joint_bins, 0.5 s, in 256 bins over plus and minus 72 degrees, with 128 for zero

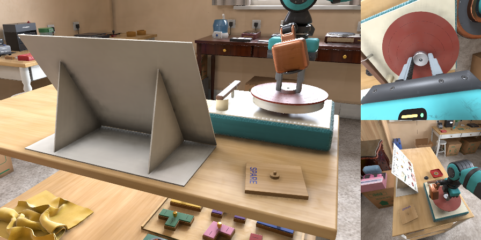R joints -1 -5 107 0 78 -79, 600 12 119, 0 0 -100, -99 17 0, 38. Camera 604 861 341, 30 -88 -36, -95 -32 -2

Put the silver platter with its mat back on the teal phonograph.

128 128 129 128 127 128 3
